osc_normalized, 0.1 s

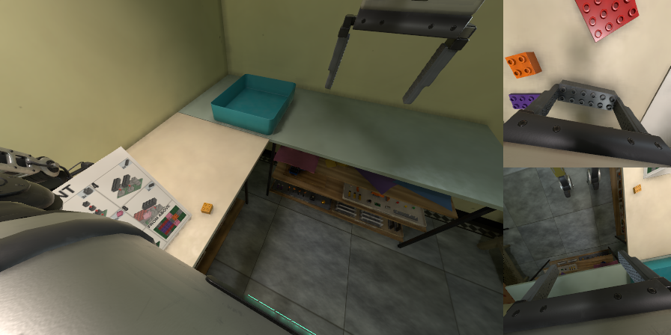R 444 -24 1219, 0 0 -100, 0 100 0, 110. L 122 654 798, 0 0 -100, -10 -99 0, 94. Base. Head 25 50. Camera 110 33 1345, 58 27 -77, 42 -91 0

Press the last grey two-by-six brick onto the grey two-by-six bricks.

[0.000, 0.000, 0.000, 0.000, 0.000, 0.000, -1.00, -0.002, 0.003, 0.081, 0.001, 0.000, -0.008, -0.53, 0.000, 0.000, 0.000, 0.000, 0.000]
